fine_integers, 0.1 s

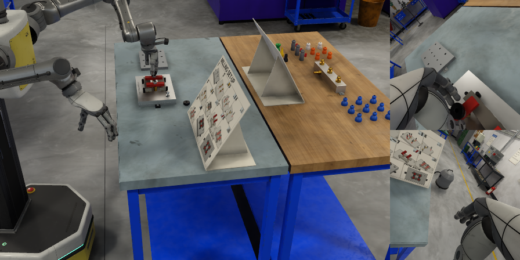R 502 -448 212, 0 1 -100, 94 -34 0, 104, tips 9 -10 133, 25 112 135, 6 113 135, -11 113 131. L 616 250 92, 1 -20 -98, 2 -98 20, 36, tips 14 -25 134, 25 -77 135, 7 -77 136, -11 -43 71. Base. Camera 843 -1718 1035, -1 84 -54, 100 2 0
50246,-44848,21217,-25690,-18000,-36,10370,877,-991,13309,2487,11226,13491,650,11269,13534,-1137,11309,13134,61574,25031,9236,29441,328,43,3620,1434,-2454,13359,2540,-7694,13506,703,-7693,13555,-1063,-4339,7123,0,0,0

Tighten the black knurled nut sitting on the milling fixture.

50231,-44836,21233,-25684,-17996,-14,10370,878,-985,13311,2491,11221,13493,655,11266,13535,-1140,11305,13136,61496,25063,9283,29469,290,14,3550,1467,-2458,13363,2539,-7639,13511,703,-7493,13555,-1062,-4388,7097,-6,3,-1
